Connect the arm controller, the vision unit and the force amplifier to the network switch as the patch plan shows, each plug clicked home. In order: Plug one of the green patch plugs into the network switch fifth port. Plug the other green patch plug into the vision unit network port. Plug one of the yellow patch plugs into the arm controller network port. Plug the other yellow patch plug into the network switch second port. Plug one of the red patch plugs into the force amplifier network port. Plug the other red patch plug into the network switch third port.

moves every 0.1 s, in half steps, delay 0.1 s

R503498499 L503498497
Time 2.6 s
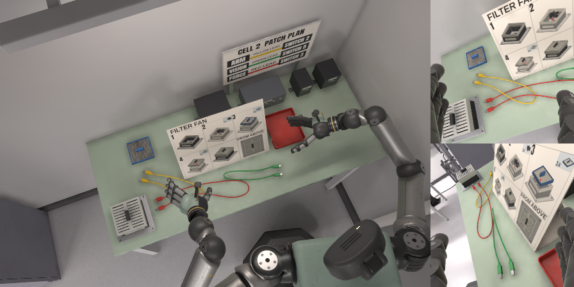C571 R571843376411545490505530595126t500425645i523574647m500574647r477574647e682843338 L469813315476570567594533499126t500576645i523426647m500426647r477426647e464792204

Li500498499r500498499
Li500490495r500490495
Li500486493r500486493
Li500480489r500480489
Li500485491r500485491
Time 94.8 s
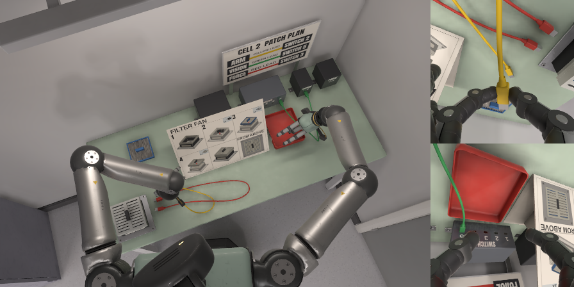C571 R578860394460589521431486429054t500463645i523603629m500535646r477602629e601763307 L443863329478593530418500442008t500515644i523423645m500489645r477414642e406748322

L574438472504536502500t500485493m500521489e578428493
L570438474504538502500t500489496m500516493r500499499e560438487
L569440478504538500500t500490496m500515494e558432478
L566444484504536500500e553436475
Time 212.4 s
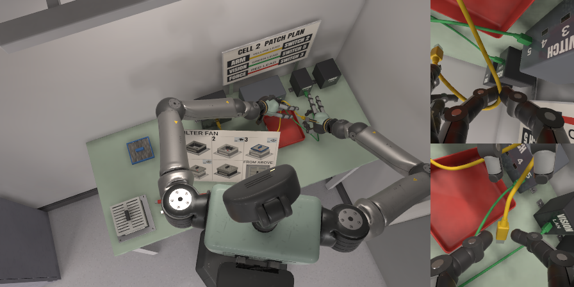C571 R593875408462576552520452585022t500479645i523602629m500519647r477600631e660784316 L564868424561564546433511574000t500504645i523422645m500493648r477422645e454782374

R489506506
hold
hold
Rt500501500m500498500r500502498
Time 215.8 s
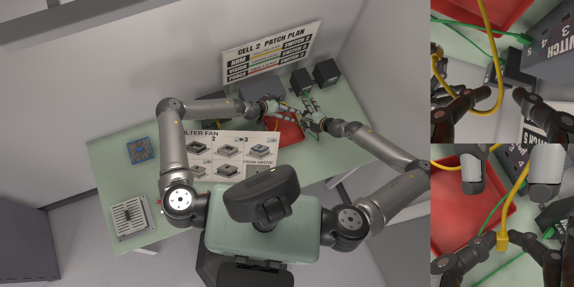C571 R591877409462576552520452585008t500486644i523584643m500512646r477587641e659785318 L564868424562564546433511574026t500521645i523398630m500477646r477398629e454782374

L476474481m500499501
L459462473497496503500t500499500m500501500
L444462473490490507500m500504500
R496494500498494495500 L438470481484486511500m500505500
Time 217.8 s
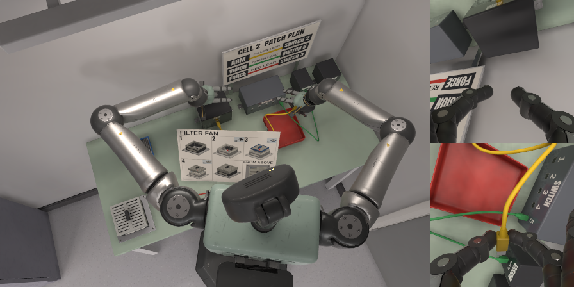C571 R578863416482596520425474561008t500486644i523584643m500512646r477587641e633763348 L478835419507587549400506504020t500519644i523403634m500482647r477402633e408753351

R472496503507468484500 L445470486504490502500
R471498502508468486500 L467482490502494501500
R469498501508466486500 L487490494
R471498502508466486500
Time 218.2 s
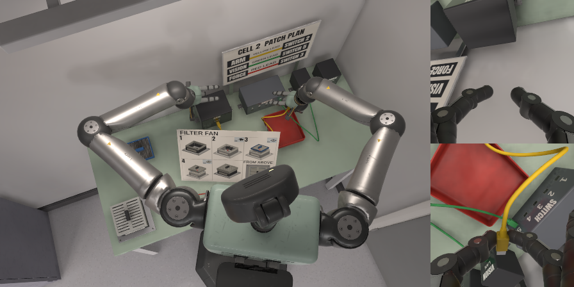C571 R572863417488597521410481538008t500486644i523584643m500512646r477587641e626761352 L469830417505586551400506500020t500519644i523402633m500482647r477402633e402753344

R471498502510468487500e468486514
R469500501512468488500e468488514 Le505492504
R470502500511466490500e473494512
R470504500510466491500e476496509
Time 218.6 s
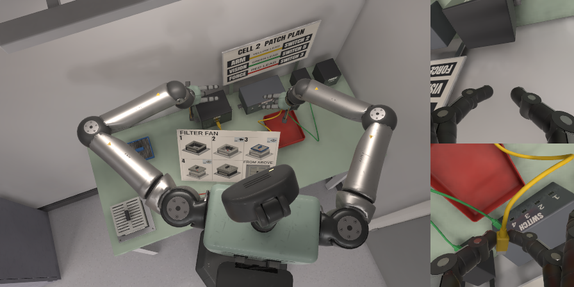C571 R565863418491596526402488513008t500486644i523584643m500512646r477587641e619758355 L469830417504586551400505500020t500519644i523402633m500482647r477402633e402752345

R472514494510466491500
R472518494510464493500
R473524492506464496500
R474532489505464498500
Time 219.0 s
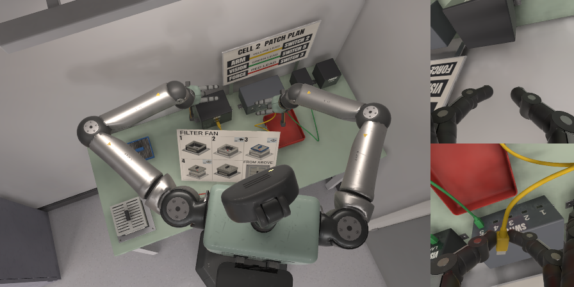C571 R558867418489595529401493486008t500486644i523584643m500512646r477587641e616759356 L469830417504586551400505500020t500519644i523402633m500482647r477402633e402753345

R473536486503462497500
R473540486503462497500
R472544490503464499500e484540506 Le501500503
R476550496503470499500e480548506
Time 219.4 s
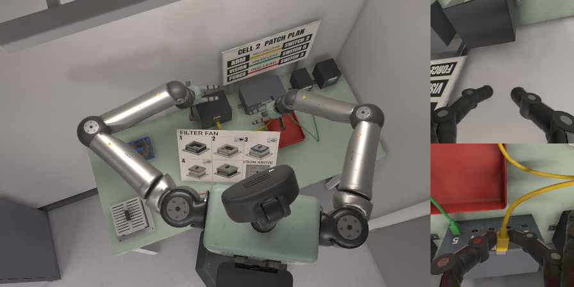C571 R551877416483595528409496458008t500486644i523584643m500512646r477587641e612765357 L469830417504586551400505500020t500519644i523402633m500482647r477402633e402753345

R483556503503480499500e473548506
R490558509502490501500e480558500
R493552510e481560498
R499538508
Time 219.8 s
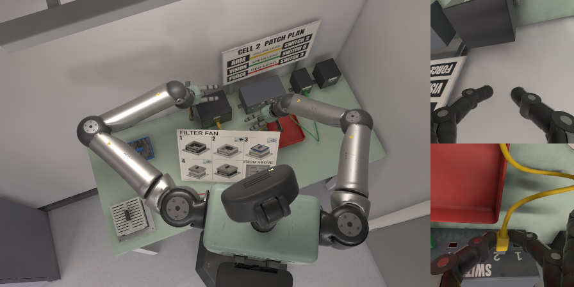C571 R548889418480595526414496449008t500486644i523584643m500512646r477587641e608776358 L469830417504586551400505499020t500519644i523402633m500482647r477402633e402752345

R501516503
L502498496
hold
hold
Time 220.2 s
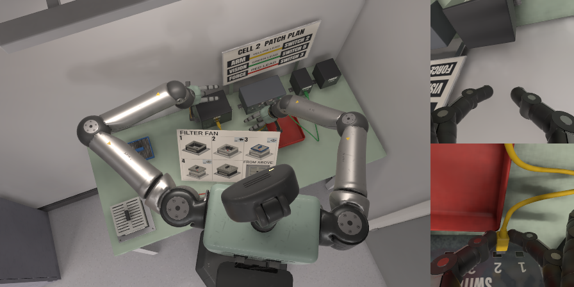C571 R548892418480594527414496450008t500486644i523584643m500512646r477587641e607778358 L469830417504586551400505500020t500519644i523402633m500482647r477402633e402752345

R501498498
hold
L503496497
L503496497
hold
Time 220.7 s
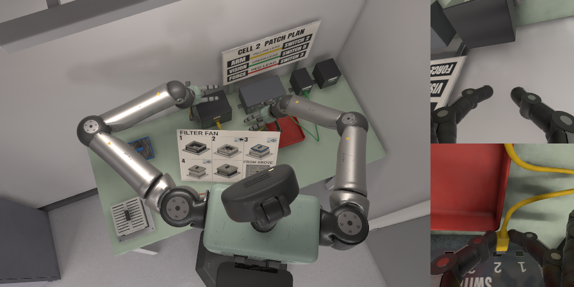C571 R548892418480594527414496450008t500486644i523584643m500512646r477587641e607778358 L469830417504586551400505500020t500519644i523402633m500482647r477402633e402752345

Rm500468482
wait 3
R499500506491500496500t500525487m500461474
R498500514481502494500t500526486m500460472
R497500516478504495500m500459472
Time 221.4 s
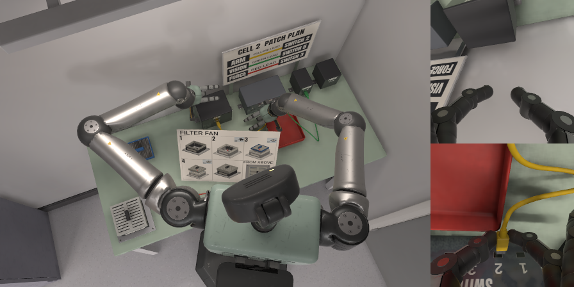C571 R548892420483596520413495451008t500487644i523584643m500512646r477587641e601779359 L469830417504586551400505500020t500519644i523402633m500482647r477402633e402752345

R498502514480504496500
R500504509497502501500
R500504504515500506500
R504504500523500508500 L506496496502500501500
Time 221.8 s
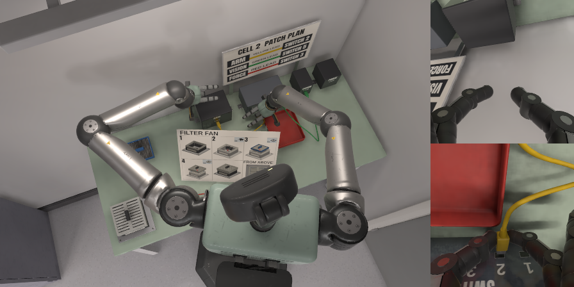C571 R547893423483597517412493452008t500487644i523584643m500512646r477587641e597781359 L469831417504586551400505500020t500519644i523402633m500482647r477402633e403752345

R502504501525500509500
R498502505516500507500
R493500510509500504500
R494498513
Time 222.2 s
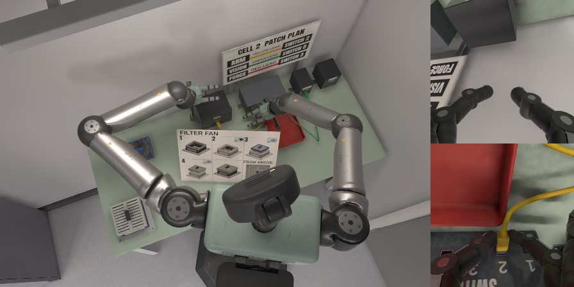C571 R547894424478593529413495452008t500487644i523584643m500512646r477587641e603782358 L469830417504585552400505500020t500519644i523402633m500482647r477402633e402752345

R494498515
R494496519
R493494521
R491492525
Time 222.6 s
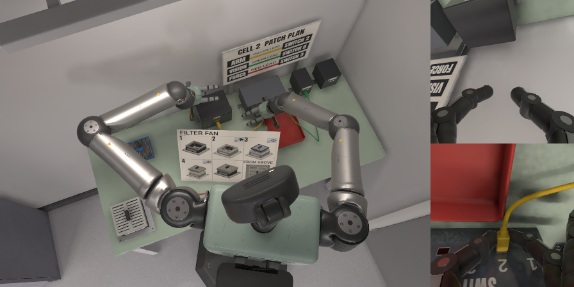C571 R546894426479593528413495451008t500487644i523584643m500512646r477587641e601783358 L469830417504585552400505500020t500519644i523402633m500482647r477402633e403752345

R490492528
hold
R493492521
hold
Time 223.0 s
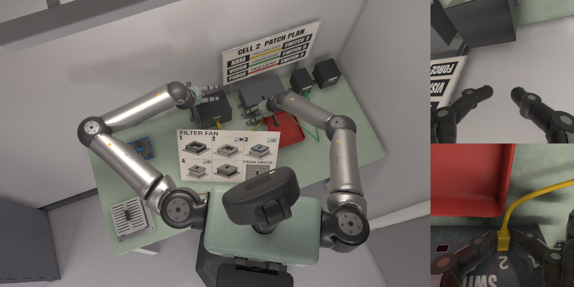C571 R546894427479594528413495452008t500487643i523584643m500513646r477587641e599784358 L470830417504585552400505500020t500519644i523402633m500482647r477402633e403753345

hold
R499496506
R505498493
R503498493
hold
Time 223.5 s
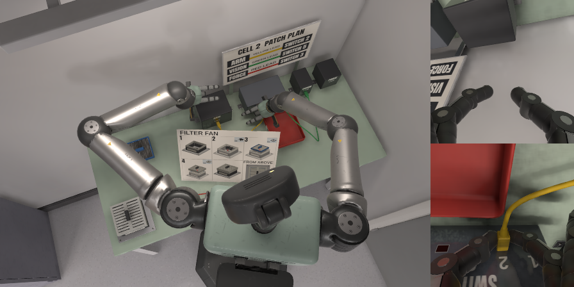C571 R546894427478593529413495452008t500487643i523584643m500512646r477587641e601783358 L469831418504586552400505499020t500519644i523402633m500482647r477402633e402753345

R500498500
R498498504t500520490i500504498m500467481
R499498506t500507497i500501499m500488495
Rt500499500i500499500m500499500
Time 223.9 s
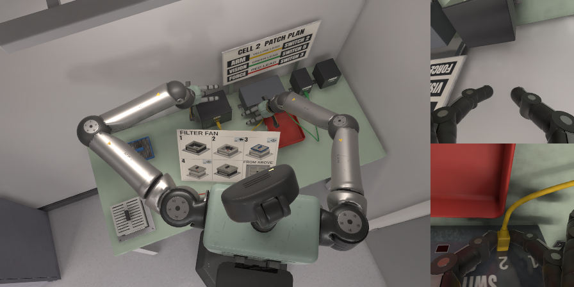C571 R546894427478593529413495452008t500487643i523586642m500513646r477587641e601784358 L469830417504585552400505500020t500519644i523402633m500482647r477402633e402752345

Ri500499501m500499500
Rt500499500m500499500
Rt500499500m500500499
R502498496t500496500i500502499m500503499r500503498
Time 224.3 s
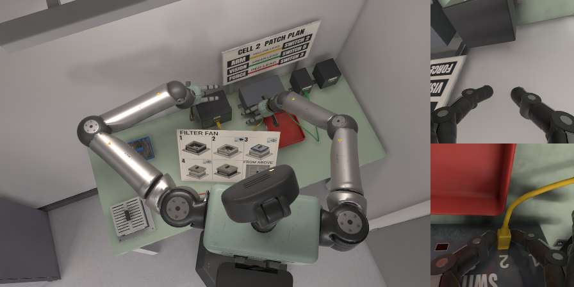C571 R545894428478593529413495451012t500485644i523585643m500515647r477587641e600784358 L469831418504586552400505499020t500519644i523402633m500482647r477402633e402752345

Rt500496500i500503498m500504499
Rt500496500
Ri500507495m500501500r500506496
R502496495t500499501i500510493r500508494
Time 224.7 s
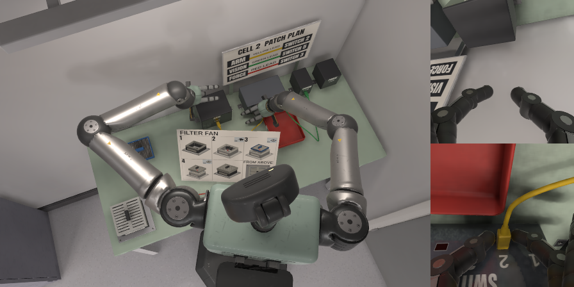C571 R545894428478593529413495451020t500481644i523586642m500519646r477590639e600784358 L469830417504585552400505500020t500519644i523402633m500482647r477402633e402752345

R506484485t500499501i500514490r500510492
R511468476r500506495
R511454474i500507494r500506495e527462503
R508444477499498502500t500501500i500506495m500499500
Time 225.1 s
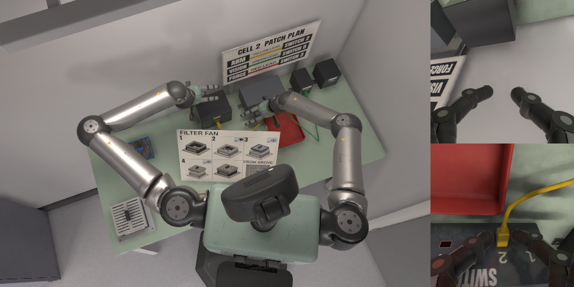C571 R547890425478593530413495452021t500480645i523597634m500518646r477599632e606778358 L469830417504585552400505500020t500519644i523402633m500482647r477402633e402752345

R504430482497494503500t500504500m500496500
R502418486495488507500t500507498i500503497m500490497r500499500
R499404488492482508500t500500501i500502498m500500501r500500499
R498398490491480509500t500500501m500500501r500501499
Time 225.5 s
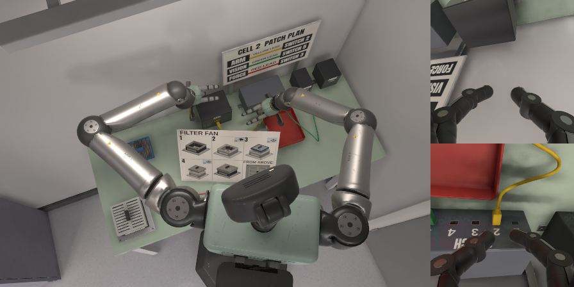C571 R547874421473593526416491446011t500484644i523601631m500513645r477601631e614767357 L469830417504585552400505500020t500519644i523402633m500482647r477402633e402753345

R497392492491478511500t500509497i500498502m500487495r500499501
R498392490489478510500t500501500i500501499m500499500r500501500e510438493
R495392491489478510500e498436495
R495396491490478509500i500501499m500507503e493444495
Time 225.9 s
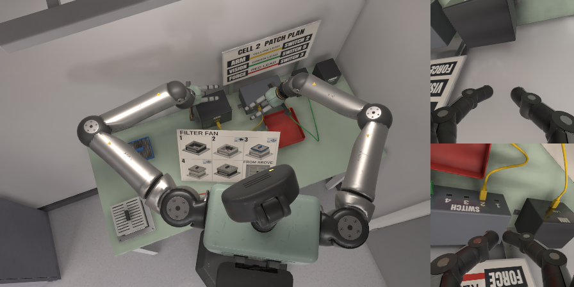C571 R546851420463592514427481435004t500487644i523601630m500509645r477602630e618753355 L469830417504585552400505500020t500519644i523402633m500482647r477402633e402753345

R495398491490478509500i500503497
R497408492490480509500i500503497
R497424492490484507500
R498444495494488504500
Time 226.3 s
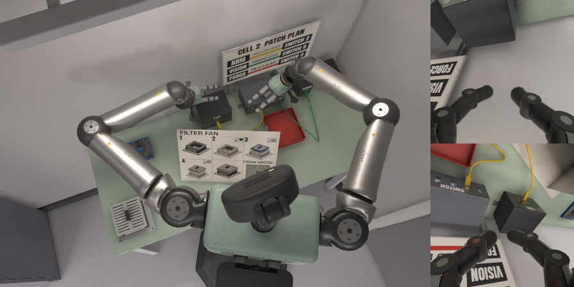C571 R544830418456590502439472426012t500485645i523601631m500514647r477603629e616743353 L469830417504585552400505500020t500519644i523402633m500482647r477402633e402753345

R500470496
hold
hold
hold
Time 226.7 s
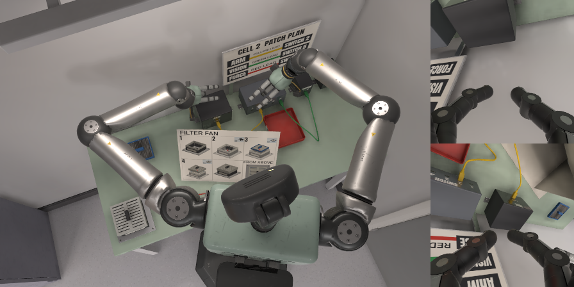C571 R544825418455590498442470424012t500484645i523600631m500514647r477603629e615741353 L469830417504585552400505500020t500519644i523402633m500482647r477402633e402753345

hold
hold
R504500495
hold
hold
R503498497
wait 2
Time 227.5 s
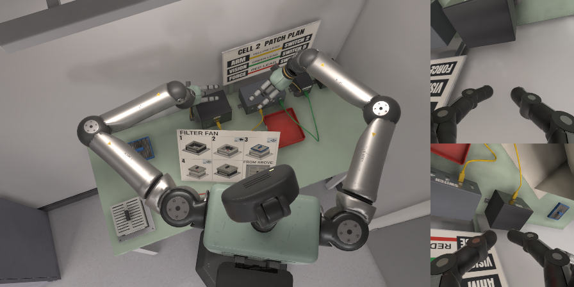C571 R544825417455590498442470424012t500484645i523600631m500514647r477603629e616742353 L469830417504585552400505500020t500519644i523402633m500482647r477402633e402753345

B498500505
B495499514
B492499524
R499496493500500500500 B489499533
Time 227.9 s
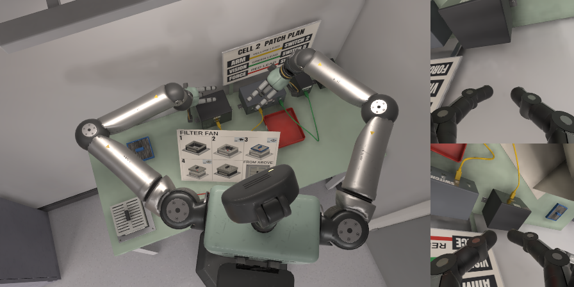C571 R539825417455589496445469422012t500484645i523600631m500514647r477603629e612742355 L463831413502586552400505495020t500519644i523402633m500482647r477402633e399753338

B485499541
B482498550
B480498558
B478497564
